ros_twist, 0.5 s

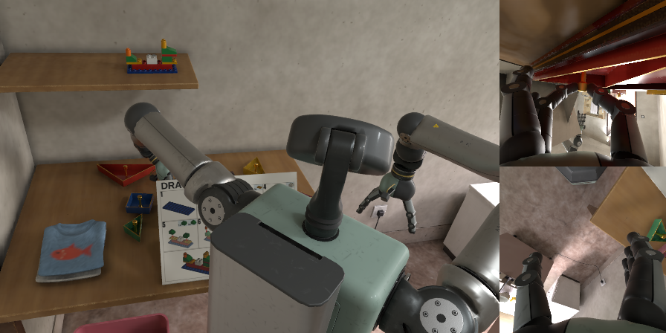R 484 -26 217, 0 0 -100, 0 100 0, 126, tips 0 -75 145, 23 74 147, 0 74 147, -23 74 147. L 321 621 54, 14 -76 -63, 98 21 -3, 10, tips 0 14 145, 23 -79 145, 0 -14 146, -23 -79 144. Base. Camera -481 -192 929, 69 47 -55, 61 -79 8

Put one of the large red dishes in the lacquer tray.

right_twist: {linear: {x: 0.000, y: 0.000, z: 0.000}, angular: {x: 0.00, y: 0.00, z: 0.00}}
right_gripper: {position: 0.126}
right_thumb: {thumb_x: 0.000, thumb_y: 0.000, thumb_z: 0.000}
right_index: {index_x: 0.000, index_y: 0.000, index_z: 0.000}
right_middle: {middle_x: 0.000, middle_y: 0.000, middle_z: 0.000}
right_ring: {ring_x: 0.000, ring_y: 0.000, ring_z: 0.000}
left_twist: {linear: {x: 0.000, y: 0.002, z: 0.008}, angular: {x: 0.00, y: 0.00, z: 0.00}}
left_gripper: {position: 0.017}
left_thumb: {thumb_x: 0.000, thumb_y: 0.028, thumb_z: 0.009}
left_index: {index_x: 0.000, index_y: -0.002, index_z: -0.001}
left_middle: {middle_x: 0.000, middle_y: -0.041, middle_z: 0.014}
left_ring: {ring_x: 0.000, ring_y: -0.002, ring_z: -0.001}
cmd_vel: {linear: {x: 0.000, y: 0.000}, angular: {z: 0.000}}
